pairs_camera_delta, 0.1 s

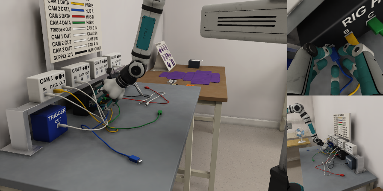R -201 34 1089, -71 58 40, 64 76 3, 33, tips 0 -24 147, 23 -7 147, 14 20 147, -15 21 147, -24 -8 146. Base. Camera 401, 0 -96 -29

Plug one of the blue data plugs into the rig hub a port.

position x=-3 y=+0 z=+1 grip=-15 thumb thumb_x=+0 thumb_y=+6 thumb_z=+0 index index_x=-6 index_y=+2 index_z=+0 middle middle_x=-3 middle_y=-5 middle_z=+0 ring ring_x=+6 ring_y=-9 ring_z=+0 little little_x=+10 little_y=+4 little_z=+0
